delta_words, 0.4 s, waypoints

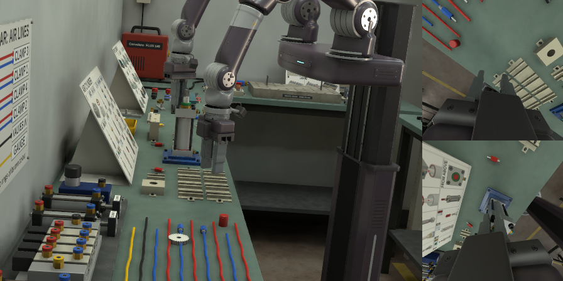R -75 359 2072, 0 100 0, 78 0 63, 12. L 41 432 1595, 0 100 0, -57 0 82, 39. Base. Camera 543, 2 22 97, 100 -9 0

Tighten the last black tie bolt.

R right 1 down 1 away 2 cw 9 close 12 L right 0
